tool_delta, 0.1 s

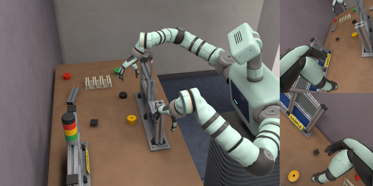R -52 849 1327, 7 100 -4, -97 5 -24, 62, tips 12 2 104, 18 76 105, 3 76 105. L 96 784 902, 2 100 9, 81 4 -59, 63, tips 5 -4 104, 18 -84 106, 3 -75 106. Base. Camera 1142, 0 58 81, 100 0 0

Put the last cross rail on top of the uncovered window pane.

R483514499499499501499t500501500i500500500m500500500 L500500500t500500500i501499500m500500500 B500500500
